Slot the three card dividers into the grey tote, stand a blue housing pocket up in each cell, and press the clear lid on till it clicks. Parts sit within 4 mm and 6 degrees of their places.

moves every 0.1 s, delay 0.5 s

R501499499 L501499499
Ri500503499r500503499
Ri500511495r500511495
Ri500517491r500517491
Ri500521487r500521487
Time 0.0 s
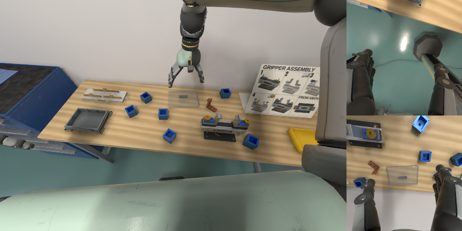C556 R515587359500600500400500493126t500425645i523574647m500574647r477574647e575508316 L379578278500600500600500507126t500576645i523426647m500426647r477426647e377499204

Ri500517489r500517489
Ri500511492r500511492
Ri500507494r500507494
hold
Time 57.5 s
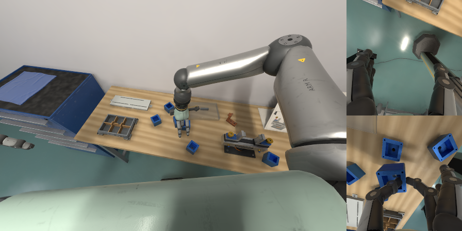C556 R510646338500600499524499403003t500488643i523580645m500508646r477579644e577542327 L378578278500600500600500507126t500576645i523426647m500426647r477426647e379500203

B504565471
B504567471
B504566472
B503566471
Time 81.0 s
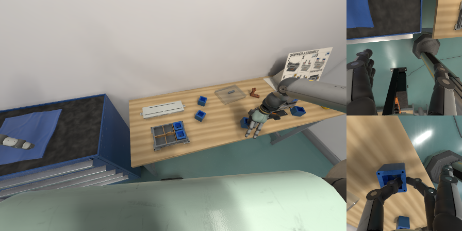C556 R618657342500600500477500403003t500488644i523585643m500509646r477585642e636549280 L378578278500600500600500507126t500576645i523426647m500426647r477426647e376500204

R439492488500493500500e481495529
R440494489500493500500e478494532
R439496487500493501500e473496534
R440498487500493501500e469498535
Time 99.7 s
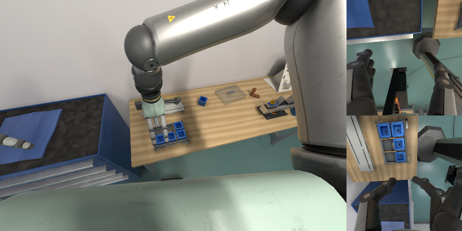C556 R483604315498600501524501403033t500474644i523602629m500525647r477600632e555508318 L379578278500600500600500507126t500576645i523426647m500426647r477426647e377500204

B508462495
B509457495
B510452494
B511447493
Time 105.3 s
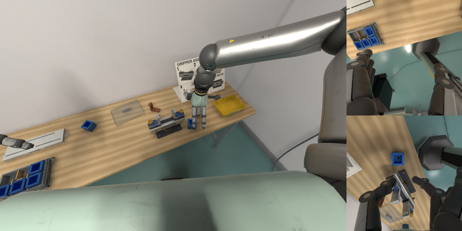C556 R531633345500600500502500400033t500474644i523602629m500525647r477600632e591528319 L379578278500600500600500507126t500576645i523426647m500426647r477426647e376500204

R500510499
R501504500500501500500
hold
R501499499
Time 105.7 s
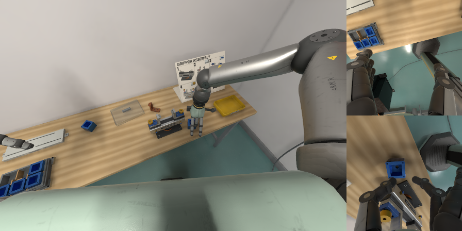C556 R533654345500600500497500400033t500474644i523602629m500525647r477600632e588540322 L379578278500600500600500507126t500576645i523426647m500426647r477426647e376499203

hold
hold
hold
hold
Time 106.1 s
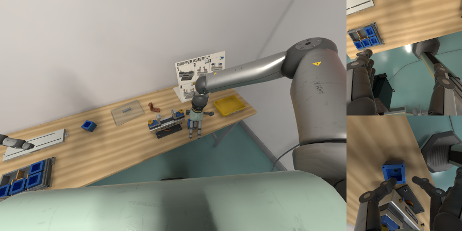C556 R533659345500600500496500400033t500474644i523602629m500525647r477600632e588542323 L379578278500600500600500507126t500576645i523426647m500426647r477426647e376500204

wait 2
R501505499t500502501m500496500r500503497
R501511500t500504501m500495500e500513501
R501514500t500504500m500495500e504521500
R501516500t500505500m500495500r500503497e501519501
R501513500t500506500m500495500
R501508500m500495500
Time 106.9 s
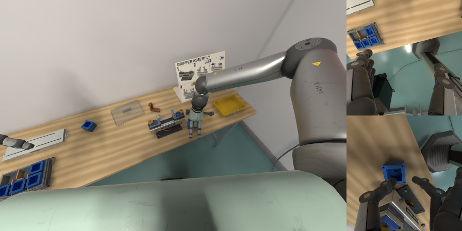C556 R533660345500600500496500400032t500474645i523602629m500524647r477600632e587543323 L379578278500600500600500507126t500576645i523426647m500426647r477426647e376500204

R501504498t500505500m500495500
Rt500505500m500495500
Rt500505500m500495500
Rt500505500m500495500
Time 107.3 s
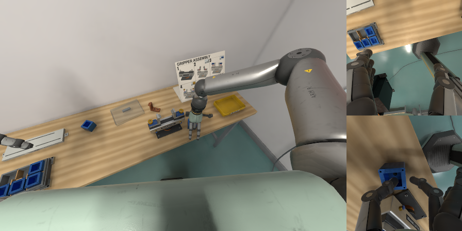C556 R533666346500600500496500400021t500479645i523602629m500518647r477599632e587549323 L379578278500600500600500507126t500576645i523426647m500426647r477426647e376499204

Rt500505500m500494500
Rt500506498i500500501m500491496r500503497
R501500499t500517491i500496503m500473484r500501499
Rt500528483i500494505m500459470r500498502
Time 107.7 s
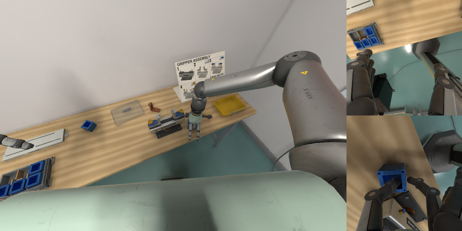C556 R533667345500600500496500400009t500485645i523602629m500512647r477599632e587550324 L379578278500600500600500507126t500576645i523426647m500426647r477426647e377500204

Rt500531480i500491507m500456465r500495504
Rt500531480i500494504m500456465r500494504
Ri500497502r500494504
R501498499t500530481i500499500r500495504
R501493499i500501499r500493504
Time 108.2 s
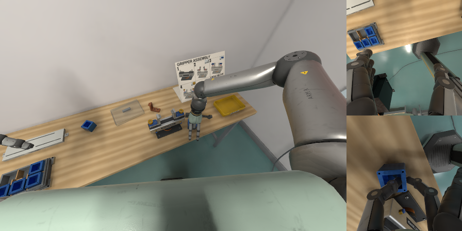C556 R533667345500600500496500400003t500488645i523598634m500509646r477597634e587550324 L379578278500600500600500507126t500576645i523426647m500426647r477426647e377500204

R501486500501501500500
R500473500501505500500
R500459500500511500500r500495502
R500445501500518500500i500504497r500495502e511472494
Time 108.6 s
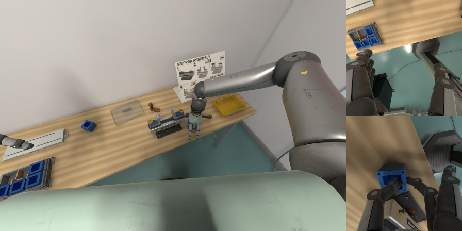C556 R533667345500600499496499400003t500489644i523587641m500509646r477591639e587550323 L379578278500600500600500507126t500576645i523426647m500426647r477426647e377500204

R499437500500525500500r500495502e511466492
R499435499500528500500e509466491
R499435499500529500500e504463490
R498436501500529500500r500498501e499458489
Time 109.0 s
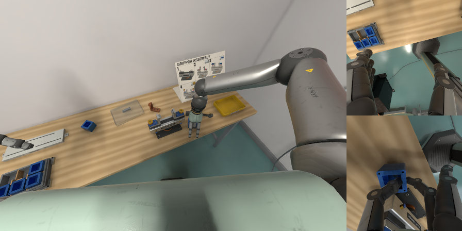C556 R533659345500600500490500400003t500489644i523584643m500509646r477584642e590544322 L379578278500600500600500507126t500576645i523426647m500426647r477426647e377500203

R497437502500528500500e494454487
R495442503500526499500e489454486
R493450504500523499500e486462488
R488463506500519500500e483476494
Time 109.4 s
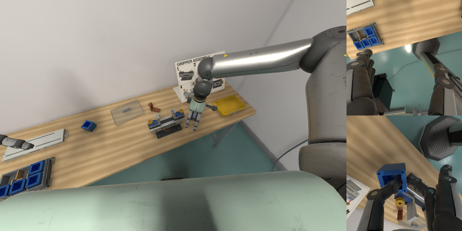C556 R532629346500600500450500414003t500489644i523584643m500509646r477579644e594529318 L379578278500600500600500507126t500576645i523426647m500426647r477426647e376500204

R484477509500516500500e478483499
R478487514500515500500e470487504
R473495517500515500500e466495509
R473504516500515500500e468505512
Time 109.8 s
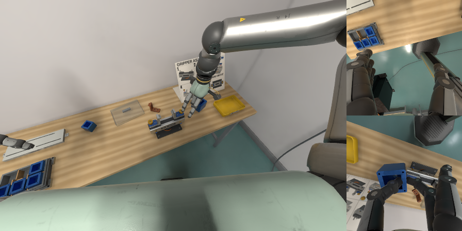C556 R530607347500600500423500436003t500489644i523583643m500509646r477578645e591511312 L379578278500600500600500507126t500576645i523426647m500426647r477426647e376500204

R477510513500514500500e473511512
R487515507501511500500e483513510
R496519502501508500500e492513508
R501516500
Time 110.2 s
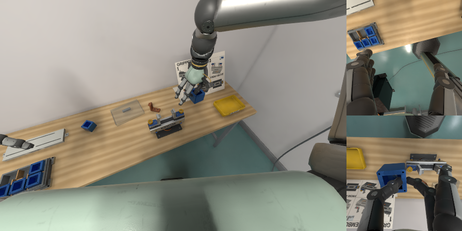C556 R520599354500600500408500460003t500489644i523583643m500509646r477578645e580506314 L379578278500600500600500507126t500576645i523426647m500426647r477426647e376500204

R502509499
R502503499500501500500
R501500499
hold
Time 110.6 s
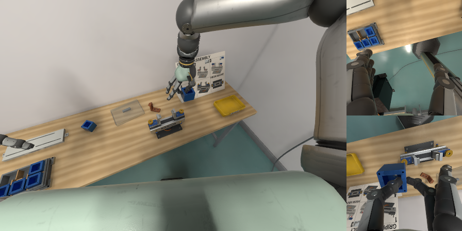C556 R513604357501600500403501475003t500489644i523583643m500509646r477578645e573511318 L379578278500600500600500507126t500576645i523426647m500426647r477426647e377500203

hold
hold
B500503504
B501510512
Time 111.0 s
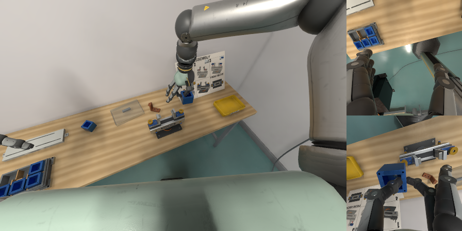C556 R513608358500600500402500478003t500489644i523583643m500509646r477578645e572513319 L379578278500600500600500507126t500576645i523426647m500426647r477426647e376500203

B501518521
B501526530
B501533537
B502540545
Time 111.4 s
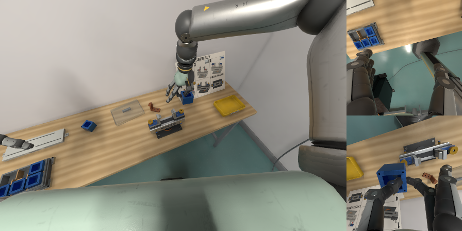C556 R513608358500600500402500478003t500489644i523583643m500509646r477578645e572513319 L379578278500600500600500507126t500576645i523426647m500426647r477426647e376500203

B502545551
B501550556
B501555563
B501558567
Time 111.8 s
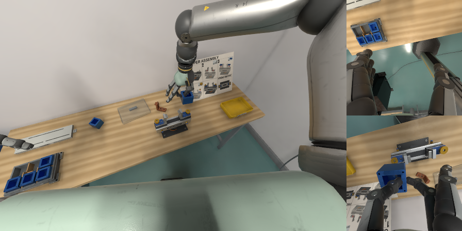C556 R512609358500600500402500478003t500489644i523583643m500509646r477578645e567513320 L378577278500600500600500507126t500576645i523426647m500426647r477426647e373500201

B500561570
B500562570
B500563572
B501562572
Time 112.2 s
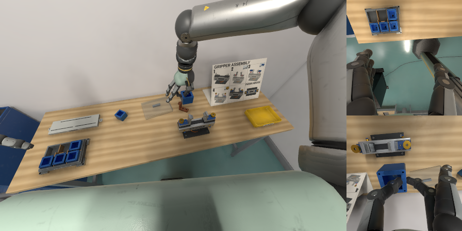C556 R513609358500600499402500478003t500489644i523583643m500509646r477578645e571512318 L378578278500600500600500507126t500576645i523426647m500426647r477426647e376500203

B501561570
B500558567
B500557565
R502498497501500500500 B501551559
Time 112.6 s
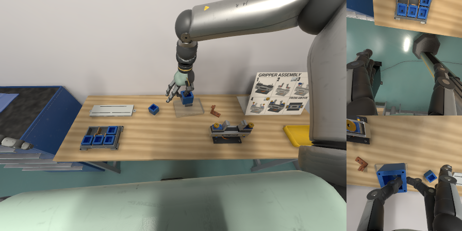C556 R513608357500600499402500478003t500489644i523583643m500509646r477578645e566512320 L379578278500600500600500507126t500576645i523426647m500426647r477426647e374500199

B501547554
B501543549
B502536541
B502529533
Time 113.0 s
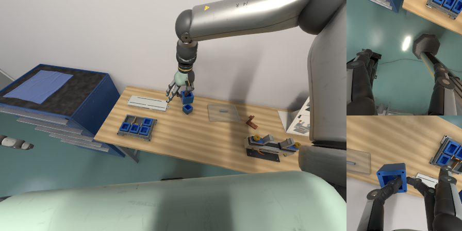C556 R513609357501600499402500478003t500489644i523583643m500509646r477578645e568512320 L379578278500600500600500507126t500576645i523426647m500426647r477426647e375500199

B501522526
B500514517
B500507508
hold
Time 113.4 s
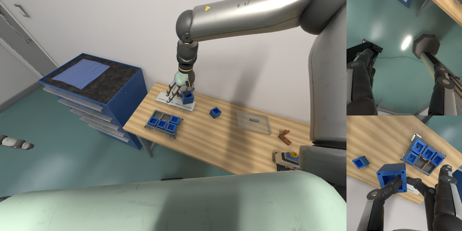C556 R514608358501600500402501478003t500489644i523583643m500509646r477578645e574512319 L379578278501600500600499507126t500576645i523426647m500426647r477426647e378500203

hold
hold
hold
hold
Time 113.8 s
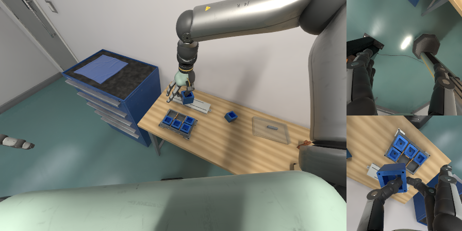C556 R514609358501600500402501478003t500489644i523583643m500509646r477578645e574512319 L380578278501600500600499507126t500576645i523426647m500426647r477426647e378499203

hold
hold
hold
hold
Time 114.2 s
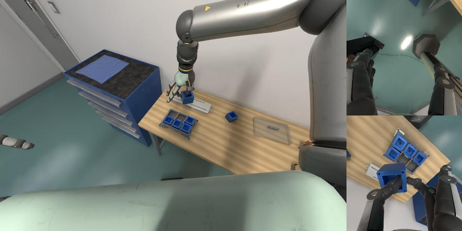C556 R513609358500600500402500478003t500489644i523583643m500509646r477578645e572513319 L379578278500600500600500507126t500576645i523426647m500426647r477426647e376500203

R500500502
R498502506500502500500
R497509508500505500500
R497516510500509500500
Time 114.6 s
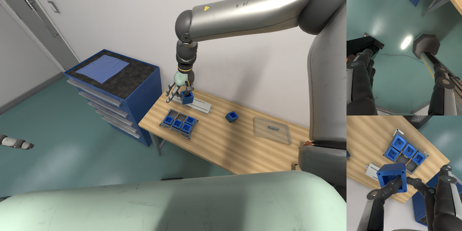C556 R513608358500600500402500478003t500489644i523583643m500509646r477578645e573512319 L379578278500600500600500507126t500576645i523426647m500426647r477426647e377500204

R497524509500513500500
R498530508501516500500
R499539506501519500500
R499545504500523500500
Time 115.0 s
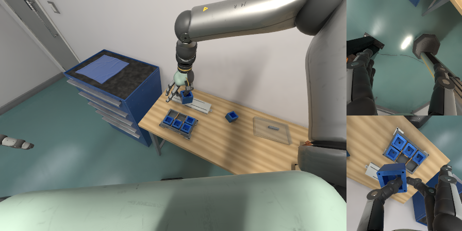C556 R512610360500600500402500480003t500489644i523583643m500509646r477578645e570514320 L379578278500600500600500507126t500576645i523426647m500426647r477426647e377500204

R500549502500524500500e492535509
R500550500501524500500e493535507
R501542499501520500500e494531505
R501533498500515500500e494525503
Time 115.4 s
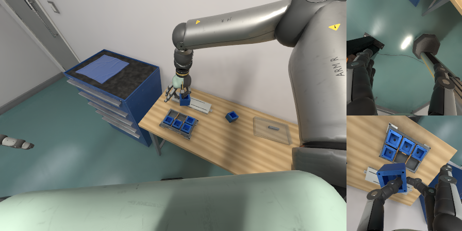C556 R511622364500600500400500501003t500489644i523583643m500509646r477578645e567525324 L379578278500600500600500507126t500576645i523426647m500426647r477426647e377500203

R501520499500508500500
R501510498501503500500
R501502499
R501500498
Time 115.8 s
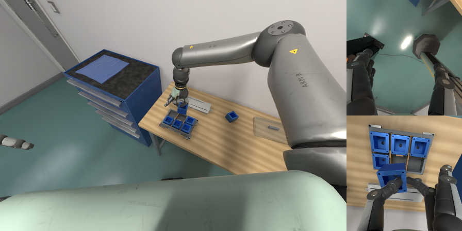C556 R510646365500600499408501539003t500489644i523583643m500509646r477578645e564540327 L379578278500600500600500507126t500576645i523426647m500426647r477426647e377500203

hold
hold
hold
R500500499
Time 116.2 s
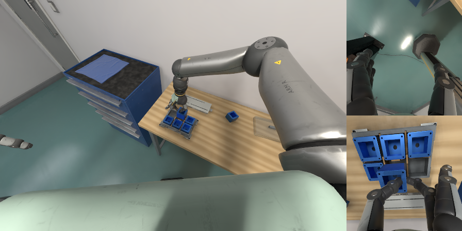C556 R510652365500600500411500546003t500489644i523583643m500509646r477578645e564544328 L379577278500600500600500507126t500576645i523426647m500426647r477426647e377499203

R500502499499499501500
R500506499
R501510498500500500500
R500511498
R500508499
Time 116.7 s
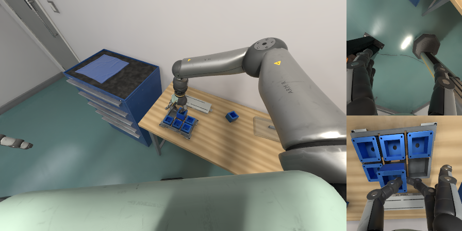C556 R510652365500600500411500546003t500489644i523583643m500509646r477578645e564544328 L379577278500600500600500507126t500576645i523426647m500426647r477426647e377499203

R501505499
R501503498
R501501498
hold
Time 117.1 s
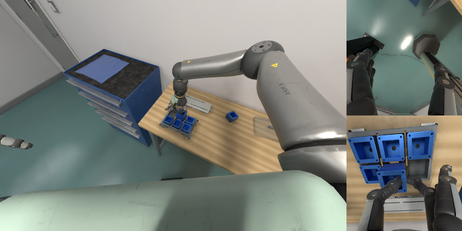C556 R509656365500600499411500546003t500489644i523583643m500509646r477578645e563547328 L379577278500600500600500507126t500576645i523426647m500426647r477426647e377499203

hold
hold
hold
R501502498
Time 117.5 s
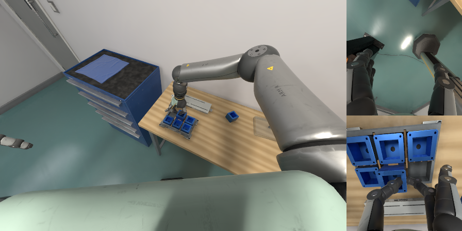C556 R509659365500600500411500546003t500489644i523583643m500509646r477578645e562549328 L379577278500600500600500507126t500576645i523426647m500426647r477426647e377499203

R501505498500500499500
R501508498
R501510499
R502509499
R502506499
R501503499
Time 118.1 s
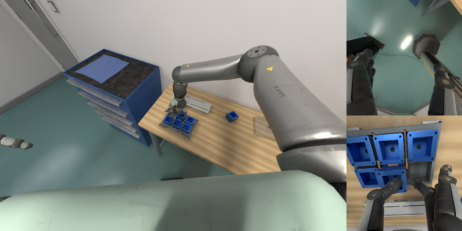C556 R509660365500600500411500546003t500489644i523583643m500509646r477578645e562550328 L379577278500600500600500507126t500576645i523426647m500426647r477426647e377499203

R501501499
R501500499
hold
hold
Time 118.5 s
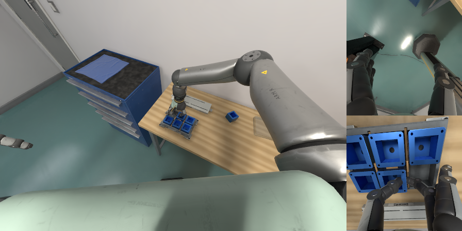C556 R510664365500600499411501546003t500489644i523583643m500509646r477578645e561553328 L379577278500600500600500507126t500576645i523426647m500426647r477426647e377499203

hold
hold
R501499499t500523487i500504497m500464476
R501500499t500508496i500502499m500486494
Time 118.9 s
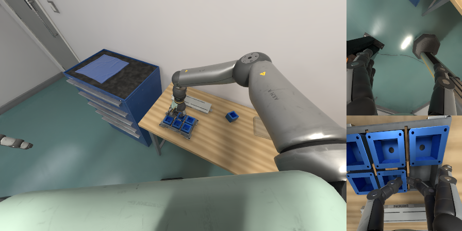C556 R510665365500600499411501546003t500489644i523583643m500509646r477578645e560553328 L379577278500600500600500507126t500576645i523426647m500426647r477426647e377499203

R501499499t500499500i500501500m500500501
Rm500501500
R501499499
R501498499t500500499m500500499
R501494499t500497500i500503498m500503500r500505498
R501489499t500493500i500508495m500508500r500511494
R503482499t500488500i500513491m500511500r500516491
R507478499t500489500i500513491m500511500r500516490e507485500
